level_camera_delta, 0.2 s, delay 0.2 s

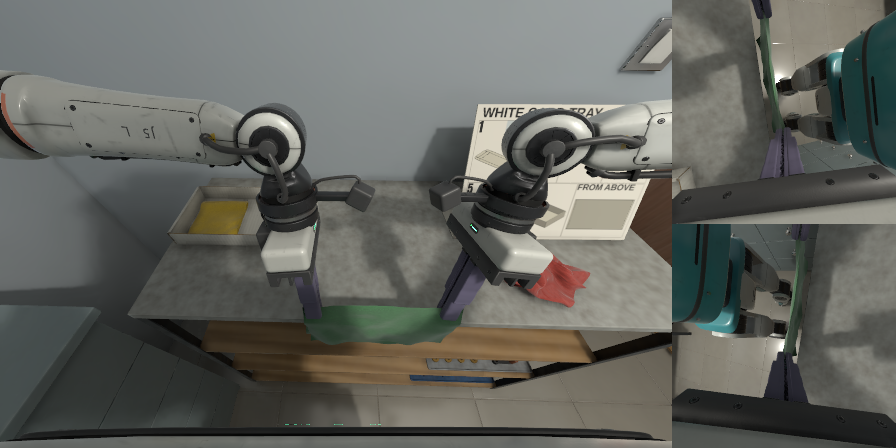R 180 366 141, -11 95 -29, 2 30 95, 2. L -36 363 142, 10 95 -29, -1 -29 -96, 2. Base. Head 0 49. Camera 1354, 0 75 66, 100 0 0

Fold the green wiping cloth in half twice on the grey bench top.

R501510545500500500498 L502511547500500500501
